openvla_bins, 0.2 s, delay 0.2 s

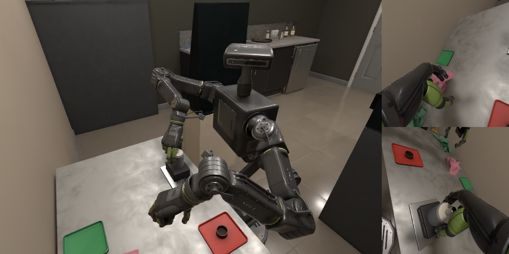R -64 128 912, 1 84 54, -33 51 -80, 63, tips 15 7 124, 24 85 125, 6 86 125, -10 40 66, -21 39 60. L -51 257 581, 1 85 53, 99 6 -12, 50, tips 16 -14 124, 24 -80 125, 6 -80 125, -10 -40 66, -22 -39 60. Base. Camera 1523, -1 -85 -53

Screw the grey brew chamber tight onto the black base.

127 128 128 129 113 120 105 128 127 128 127 128 128 128 128 128 128 128 128 128 128 128 128 128 128 128 128 128 135 128 128 128 128 128 128 128 128 128 128 128 128 128 128 128 128 128 128
